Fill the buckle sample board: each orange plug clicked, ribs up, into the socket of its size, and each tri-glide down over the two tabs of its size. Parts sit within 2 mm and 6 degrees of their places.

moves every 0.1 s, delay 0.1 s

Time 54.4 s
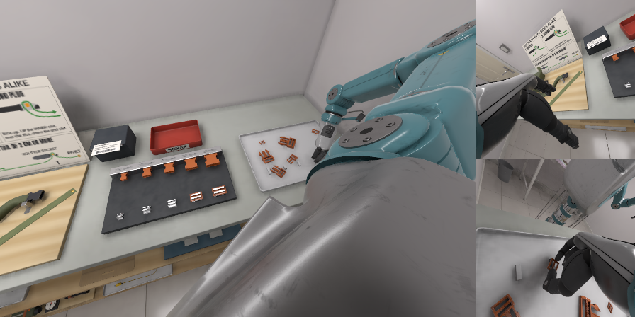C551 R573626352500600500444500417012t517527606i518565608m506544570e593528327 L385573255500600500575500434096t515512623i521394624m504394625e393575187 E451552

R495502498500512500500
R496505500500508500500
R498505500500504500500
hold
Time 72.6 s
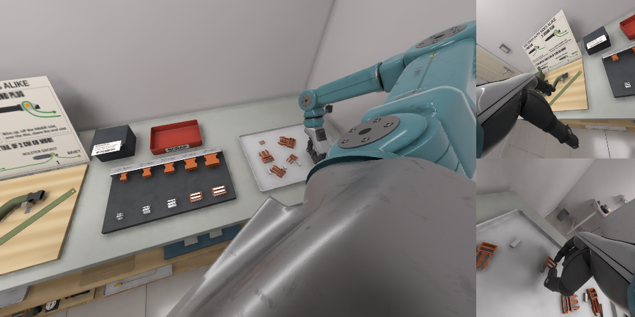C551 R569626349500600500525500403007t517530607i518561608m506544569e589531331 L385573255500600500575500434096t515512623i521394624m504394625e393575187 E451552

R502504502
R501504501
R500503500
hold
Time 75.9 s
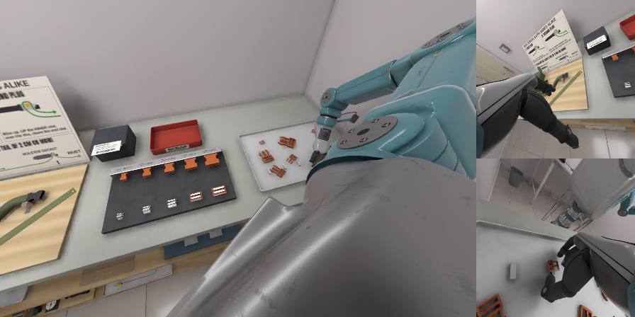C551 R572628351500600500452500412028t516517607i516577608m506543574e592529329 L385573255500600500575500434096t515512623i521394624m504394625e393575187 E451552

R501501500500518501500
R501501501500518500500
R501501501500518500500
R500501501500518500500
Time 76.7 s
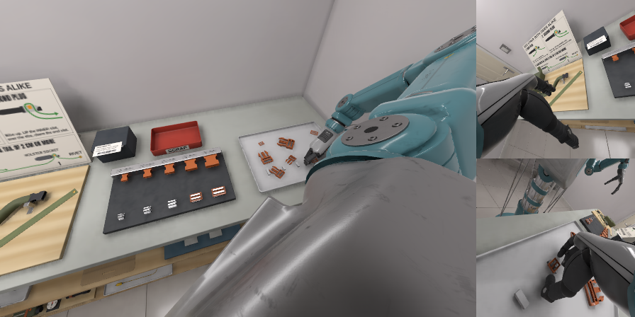C551 R572631351500600500413500450028t516517607i516577608m506543574e596528324 L385575255500600500575500434096t515512623i521394624m504394625e393577187 E451552

R498501500500517500500e509500488
R500500500500515500500
R500501500500511501500e507502491
R500501500500507500500
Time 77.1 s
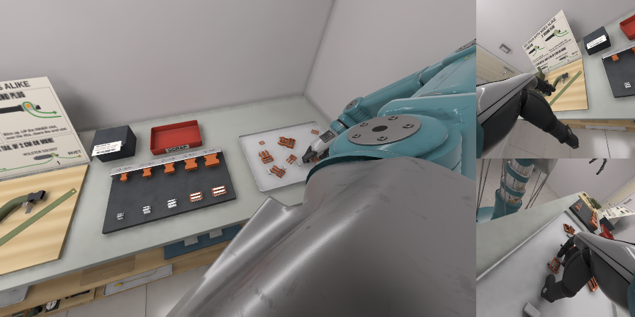C551 R572630351500600500404500470028t516517607i516577608m506543574e599527319 L385574255500600500575500434096t515512623i521394624m504394625e393575187 E451552

hold
R500500500500501500500
hold
hold
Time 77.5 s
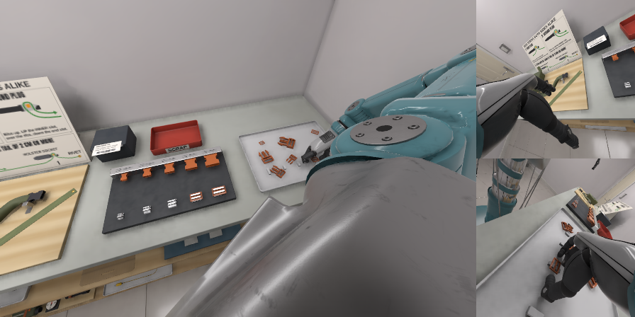C551 R571631351500600500404500473028t516517607i516577608m506543574e600527319 L385574255500600500575500434096t515512623i521394624m504394625e393575187 E451552

R501500500t501505500i501495500
Re503503496
R501499500t501505500
Rt500503499i500497499
R500500500t500499500i500499500
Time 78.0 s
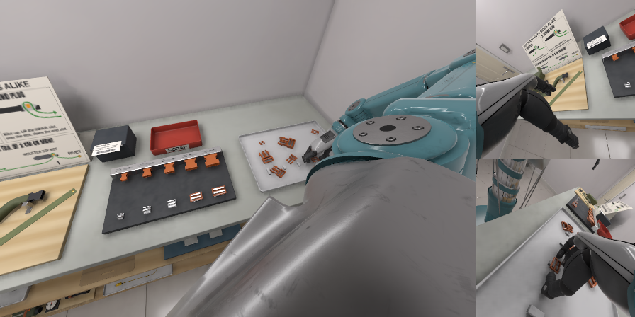C551 R572630351500600500404500473021t517522607i517572608m506543574e601528317 L385574255500600500575500434096t515512623i521394624m504394625e393575187 E451552

Rt500499499i500498499
Rt500504498i501493498m500500498
Rt500501500i500501500m500500501
Rt500501500i500499501m500500501
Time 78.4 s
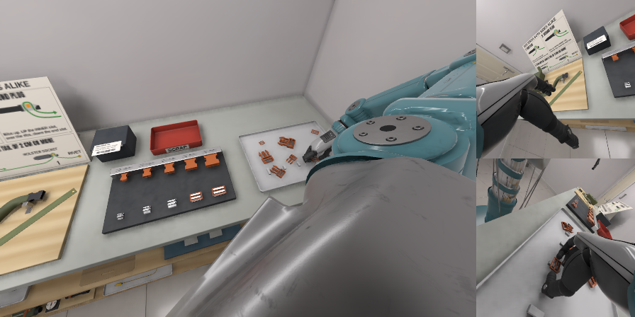C551 R572630351500600500404500473016t517524605i517567606m506543573e600528317 L385574255500600500575500434096t515512623i521394624m504394625e393575187 E451552

Rt501503501i500497502
Ri501496501
Rt501504500i501495500
hold
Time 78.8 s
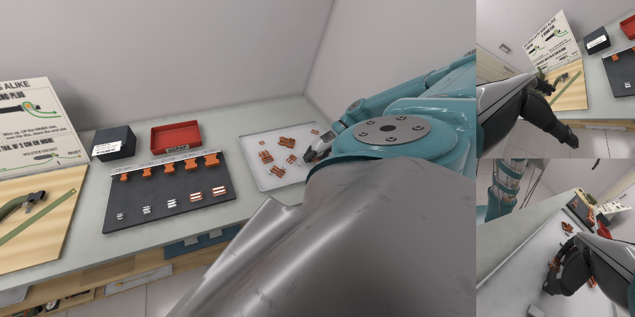C551 R572630351500600500404500473014t517526606i518566608m506543574e600528317 L385574255500600500575500434096t515512623i521394624m504394625e393575187 E451552

Rt500501500i500498499m500500499
Rt500502499i500497498m500500497
hold
Rt500504499i501496499m500500497
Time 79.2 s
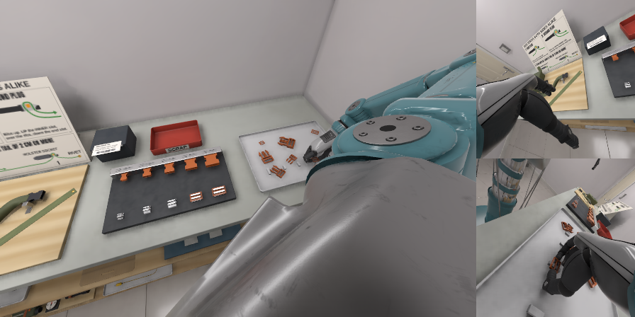C551 R572630351500600500404500473012t518527606i518565607m506544572e600528317 L385574255500600500575500434096t515512623i521394624m504394625e393575187 E451552

Rm500500497
Rm500500497
R500499500m500500497
R499492500
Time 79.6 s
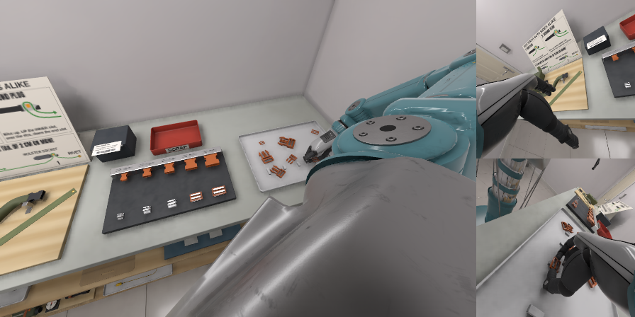C551 R572630351500600500404500473012t518527607i518565608m506544569e600528317 L385574255500600500575500434096t515512623i521394624m504394625e393575187 E451552

R497485500m500500497e507496488
R492481497
R484481493e508494485
R472485488m500501498
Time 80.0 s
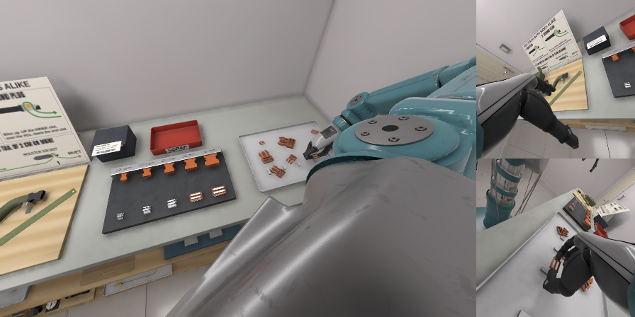C551 R568623350500600500404500473012t518528607i518565608m506544566e603525312 L385574255500600500575500434096t515512623i521394624m504394625e393575187 E451552

R461489486
R457494484
R457498484
R457499485
